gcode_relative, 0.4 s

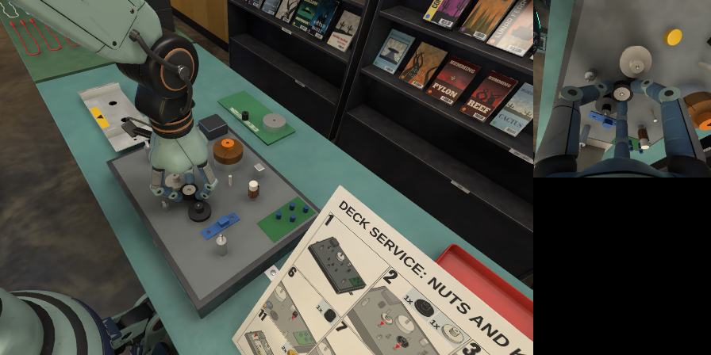R 284 40 874, 1 0 -100, 100 -8 1, 28, tips 0 -23 146, 19 11 146, -19 11 146. Base. Camera 138 -286 1295, 49 45 -75, 72 -69 6

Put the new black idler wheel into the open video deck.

G91 G1 X-0.8 Y0.3 Z-4.4 A0.0 B0.0 C0.0 S13.4
